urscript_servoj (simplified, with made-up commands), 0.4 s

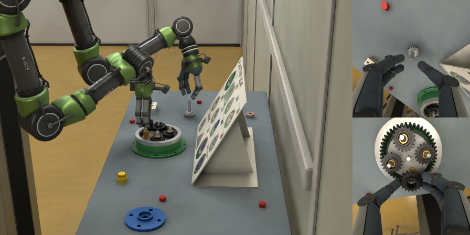R joints -47 3 110 26 -83 141, 349 134 95, 0 0 -100, -1 -100 0, 39, tips 0 -29 145, 12 28 146, -12 28 146. L joints 30 5 109 32 -103 116, 459 390 98, -9 9 -99, 70 -70 -12, 26, tips 0 22 146, 12 -21 147, -12 -21 147. Torso joints 668. Base. Camera 748 -1570 852, -16 91 -39, 99 16 -2
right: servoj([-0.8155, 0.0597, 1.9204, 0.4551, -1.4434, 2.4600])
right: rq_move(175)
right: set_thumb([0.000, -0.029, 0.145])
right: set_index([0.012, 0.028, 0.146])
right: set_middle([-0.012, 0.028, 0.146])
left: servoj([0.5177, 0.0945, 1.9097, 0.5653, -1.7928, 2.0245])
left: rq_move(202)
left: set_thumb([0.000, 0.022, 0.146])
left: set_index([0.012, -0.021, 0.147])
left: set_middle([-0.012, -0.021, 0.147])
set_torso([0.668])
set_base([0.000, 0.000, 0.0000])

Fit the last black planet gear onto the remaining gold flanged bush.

right: servoj([-0.8118, 0.0483, 1.9088, 0.4491, -1.4175, 2.4637])
right: rq_move(205)
right: set_thumb([0.000, -0.012, 0.140])
right: set_index([0.012, 0.012, 0.141])
right: set_middle([-0.012, 0.013, 0.142])
set_base([0.000, 0.000, 0.0001])
